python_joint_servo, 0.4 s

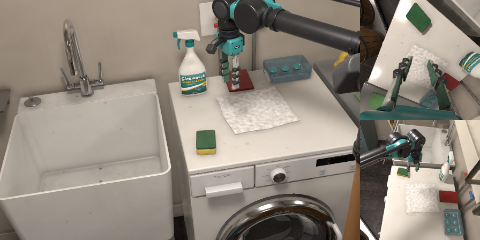R joints -82 37 89 0 90 107, 312 714 1049, -1 0 -100, 41 91 0, 43. Camera -796 -5 1854, 61 53 -59, 60 -79 -9
arm.servo_j([-1.435, 0.638, 1.551, 0.007, 1.572, 1.859])
arm.gripper.move(0.043)

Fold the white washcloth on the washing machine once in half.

arm.servo_j([-1.364, 0.812, 1.533, 0.001, 1.564, 1.938])
